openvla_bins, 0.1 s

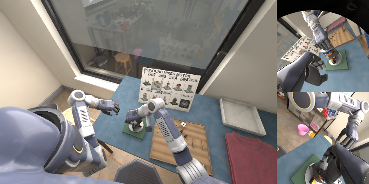R -32 199 651, 0 64 77, -100 -7 6, 0, tips 17 36 106, 19 57 108, 7 45 72, -10 41 64, -22 40 58. L -159 140 674, 20 59 78, -97 23 7, 19, tips 15 -30 125, 21 -64 125, 4 -65 126, -12 -65 122, -28 -67 109. Base. Camera 764, 0 -63 -77

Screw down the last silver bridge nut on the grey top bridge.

128 128 128 128 128 128 6 128 127 127 128 130 127 128 128 128 128 128 128 128 128 128 128 128 128 128 128 128 51 128 128 128 128 128 128 128 128 128 128 128 128 128 128 128 128 128 128
